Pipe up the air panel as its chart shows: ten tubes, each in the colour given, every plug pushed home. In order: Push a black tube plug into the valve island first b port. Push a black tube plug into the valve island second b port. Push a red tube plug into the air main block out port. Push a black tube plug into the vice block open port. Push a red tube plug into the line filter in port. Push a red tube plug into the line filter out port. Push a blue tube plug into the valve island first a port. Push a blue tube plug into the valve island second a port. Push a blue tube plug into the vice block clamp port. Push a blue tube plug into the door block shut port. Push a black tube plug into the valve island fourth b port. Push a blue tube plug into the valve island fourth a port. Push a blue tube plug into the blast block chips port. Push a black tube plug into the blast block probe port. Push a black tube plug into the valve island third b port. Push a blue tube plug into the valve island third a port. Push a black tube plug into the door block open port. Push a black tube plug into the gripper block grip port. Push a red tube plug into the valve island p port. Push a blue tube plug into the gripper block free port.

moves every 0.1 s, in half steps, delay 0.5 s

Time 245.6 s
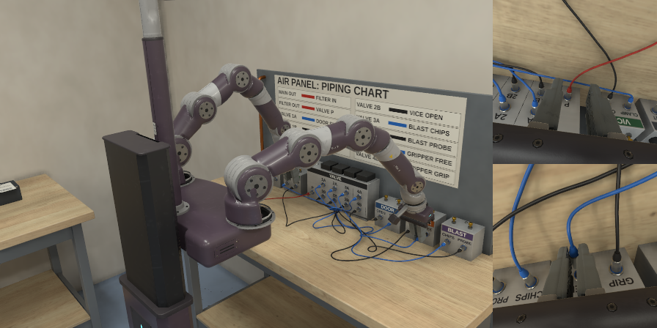C519 R628689582523595519437500578012e566586553 L535665671520596517436499577032e486557635

R508498509
R506496506
hold
hold
R508498509
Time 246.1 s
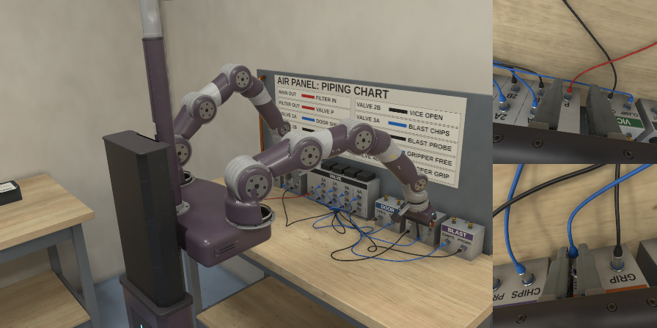C519 R630689583522596518437500578012e566589554 L536665671520596517436499577032e486557635

R513498513503500497500
R516496516
R520496517504500495500
hold
hold
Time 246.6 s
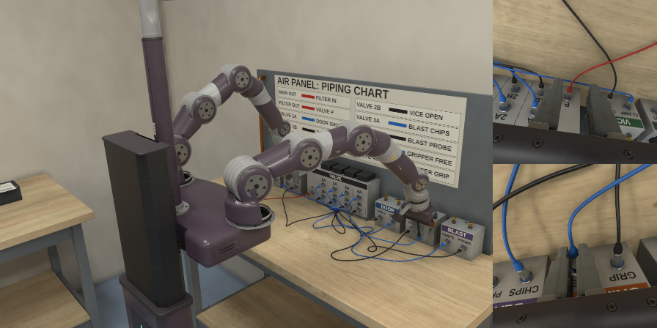C519 R631689584522596518436500577012e566590555 L535664671520596517436499577032e486557635

R508496507501500496500
R503496503
R498498499501500498500
R494498498
R494498498
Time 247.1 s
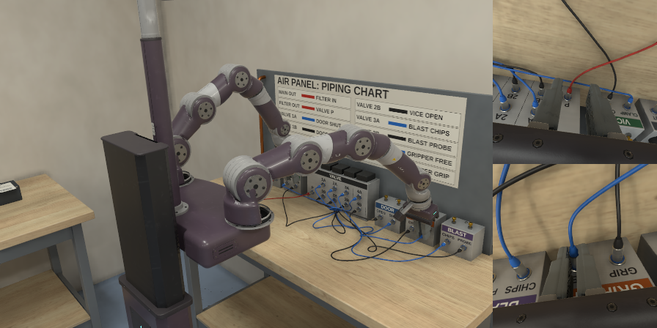C519 R633689585522596518437500577012e567593555 L535664671520596517437499577032e486558635

hold
hold
R494498498499500502520 L480494483497500501500
R492494498 L463490465494500504500
R485474489 L444486444492500512500
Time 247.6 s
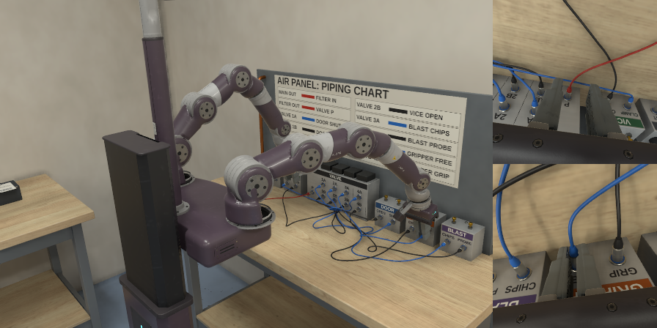C519 R633689585523596518437500578012e566592555 L536665672520596517436499577032e486558635

R473454479 L432484432489500515500
R462444467497500503500 L430484431486500517500
R451442455494500506500 L434486437487500515500
R441446443493500508500 L450490452491500510500
R433450432492500512500 L468494469494500506500
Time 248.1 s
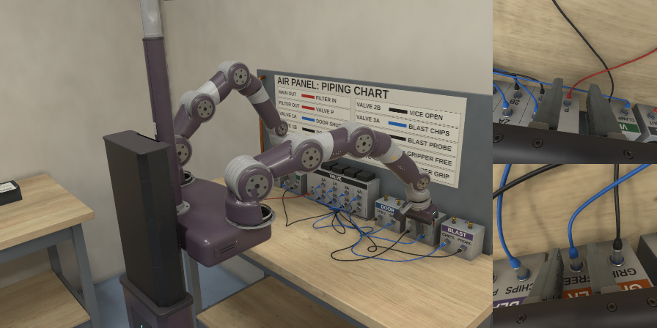C519 R632688585522596518437500577032e566591555 L531664667518597515436500577032e484555634

R422450422489500515500 L482496484
R414448414486500517500
R414448416487500515500
R420454422489500513500
R438464438493500510500
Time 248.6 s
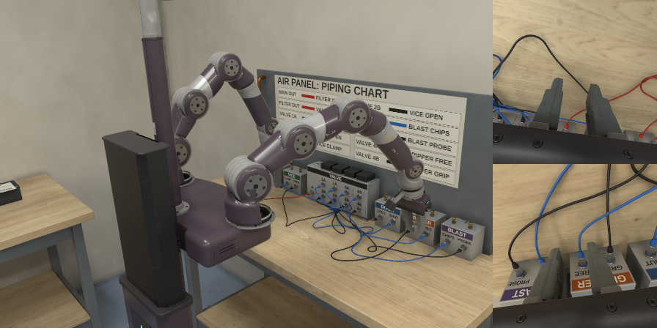C519 R621674574518597515437500577032e561572550 L516660651507600506437500577032e479547627

R459476457494500506500
R480488479
R492494493
R496498499499500502500
hold
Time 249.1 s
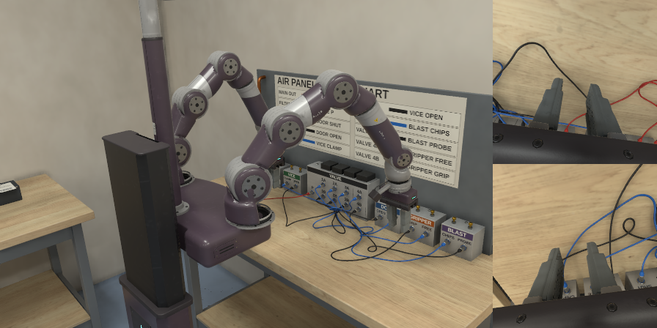C519 R600662553507600506437500577032e551553541 L515660650506600505437500577032e478546627

hold
hold
hold
hold
hold
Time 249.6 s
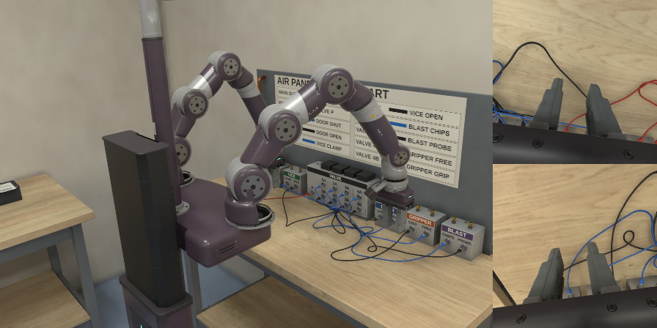C519 R597660549505600504437500577032e548549538 L515660650505600505437500577032e478546627

hold
hold
hold
hold
hold
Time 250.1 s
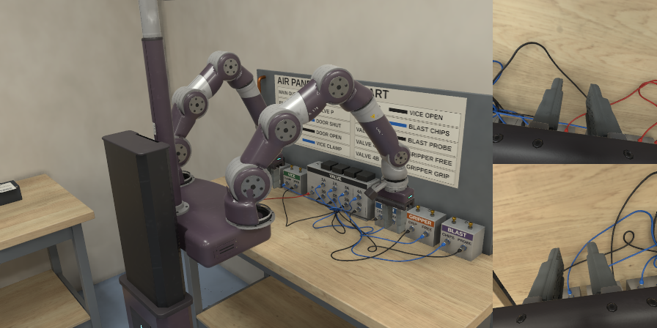C519 R597660549505600504437500577032e548549538 L515660650506600505437500577032e478546627

hold
hold
hold
hold
hold
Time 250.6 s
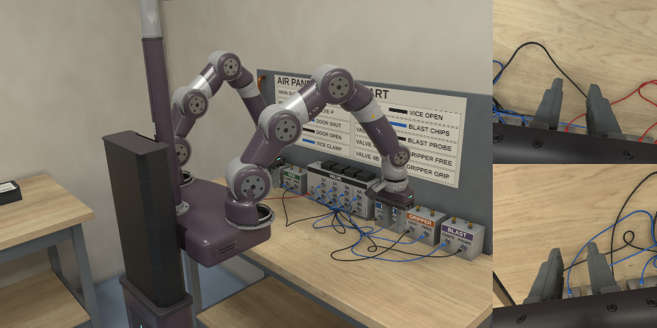C519 R597660549505600504437500577032e548549538 L515660650506600505437500577032e478546627

done
